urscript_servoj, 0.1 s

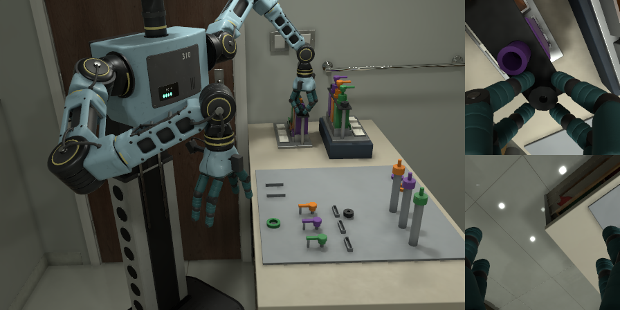R joints 56 45 -44 105 70 -114 -44, 471 -231 247, 0 0 -100, 0 100 0, 112, tips 19 -66 131, 19 66 131, -19 66 131, -19 -66 131. L joints 18 131 -74 109 128 -39 153, 185 593 161, -1 0 -100, 99 10 -1, 15, tips 19 16 131, 19 -15 131, -19 -16 131, -19 15 131. Torso joints 786. Base. Camera 983 -803 720, -58 69 -43, 78 63 -4
servoj([0.9691, 0.7809, -0.7684, 1.8251, 1.2251, -1.9898, -0.7714]) # right
rq_move(0) # right
set_thumb([0.019, -0.066, 0.131]) # right
set_index([0.019, 0.066, 0.131]) # right
set_middle([-0.019, 0.066, 0.131]) # right
set_ring([-0.019, -0.066, 0.131]) # right
servoj([0.3134, 2.2874, -1.2978, 1.9090, 2.2333, -0.6813, 2.6636]) # left
rq_move(221) # left
set_thumb([0.019, 0.016, 0.131]) # left
set_index([0.019, -0.015, 0.131]) # left
set_middle([-0.019, -0.016, 0.131]) # left
set_ring([-0.019, 0.015, 0.131]) # left
set_torso([0.786])
set_base([0.000, 0.000, 0.0000])

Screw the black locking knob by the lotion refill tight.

rq_move(246) # left
set_thumb([0.019, 0.010, 0.131]) # left
set_index([0.019, -0.010, 0.131]) # left
set_middle([-0.019, -0.010, 0.131]) # left
set_ring([-0.019, 0.013, 0.131]) # left
set_base([0.000, 0.000, -0.0004])
